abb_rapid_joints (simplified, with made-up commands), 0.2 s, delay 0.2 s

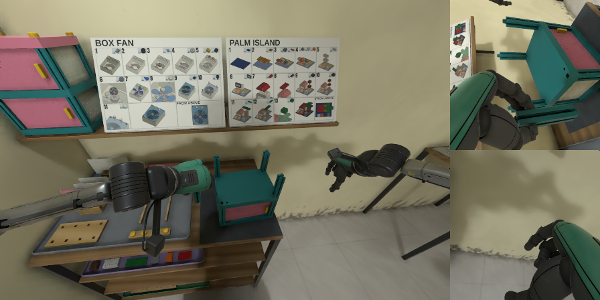R joints 88 94 -102 115 -128 49 -118, 439 -436 992, 3 6 -100, 92 -39 0, 44, tips 15 6 125, 15 87 125, 6 43 75, -10 40 66, -21 39 60. L joints 65 54 -74 138 37 -60 -4, 404 41 1071, 63 12 -77, -19 98 0, 15, tips 15 -30 124, 23 -60 126, 7 -60 126, -10 -42 56, -22 -42 51. Torso joints 355. Base. Head -6 36. Camera 101 -9 1426, 79 -9 -61, -11 -99 0
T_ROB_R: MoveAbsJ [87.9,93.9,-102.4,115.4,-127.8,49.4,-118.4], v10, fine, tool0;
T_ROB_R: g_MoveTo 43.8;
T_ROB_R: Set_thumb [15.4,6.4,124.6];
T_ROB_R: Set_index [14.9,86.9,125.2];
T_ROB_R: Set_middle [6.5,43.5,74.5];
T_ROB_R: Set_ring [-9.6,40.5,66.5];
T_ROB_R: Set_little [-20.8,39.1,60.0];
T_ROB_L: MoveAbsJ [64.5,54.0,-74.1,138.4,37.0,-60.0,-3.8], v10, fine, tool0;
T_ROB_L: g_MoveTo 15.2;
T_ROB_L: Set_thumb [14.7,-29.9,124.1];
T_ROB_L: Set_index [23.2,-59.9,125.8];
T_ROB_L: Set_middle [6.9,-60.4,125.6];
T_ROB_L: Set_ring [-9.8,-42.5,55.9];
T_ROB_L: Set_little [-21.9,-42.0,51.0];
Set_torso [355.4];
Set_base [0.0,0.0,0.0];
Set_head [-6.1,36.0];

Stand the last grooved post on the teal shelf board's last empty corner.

T_ROB_R: MoveAbsJ [87.8,93.8,-102.5,115.3,-127.9,49.2,-118.3], v10, fine, tool0;
T_ROB_R: g_MoveTo 44.2;
T_ROB_R: Set_thumb [15.3,6.4,124.6];
T_ROB_R: Set_index [14.8,87.5,125.3];
T_ROB_R: Set_middle [6.5,43.5,74.6];
T_ROB_R: Set_ring [-9.7,40.6,66.5];
T_ROB_R: Set_little [-20.7,39.1,60.0];
T_ROB_L: MoveAbsJ [64.9,43.2,-76.8,131.5,36.0,-58.8,-6.9], v300, fine, tool0;
T_ROB_L: g_MoveTo 0.8;
T_ROB_L: Set_thumb [15.3,-40.8,121.2];
T_ROB_L: Set_index [22.4,-54.8,124.3];
T_ROB_L: Set_middle [6.4,-54.7,123.4];
T_ROB_L: Set_ring [-9.9,-41.9,56.4];
T_ROB_L: Set_little [-21.6,-42.0,51.0];
Set_torso [356.4];
